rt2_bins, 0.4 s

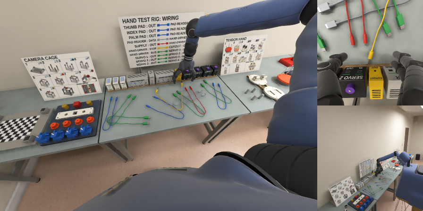R 764 -361 65, 0 0 -100, 10 99 0, 126, tips 0 -76 177, 15 72 178, -15 73 179. Base. Head -12 52. Camera 130 -22 619, 60 -12 -79, -21 -98 0

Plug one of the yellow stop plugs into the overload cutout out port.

0 128 128 123 128 128 128 88 128 135 128 128 116 128 128 117 128 128 128 128 128 128
